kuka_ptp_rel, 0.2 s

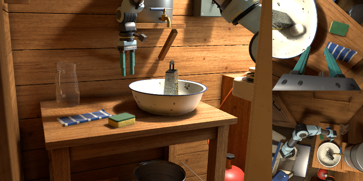R joints 45 40 -26 91 19 54 -15, 425 -646 989, -2 0 -100, 88 48 -2, 45. Torso joints 713. Camera 812 501 1190, -34 -91 -23, -94 35 1

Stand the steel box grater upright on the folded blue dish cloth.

PTP_REL {A1 1.40, A2 -4.97, A3 -1.20, A4 6.46, A5 1.98, A6 -0.19, A7 2.09}
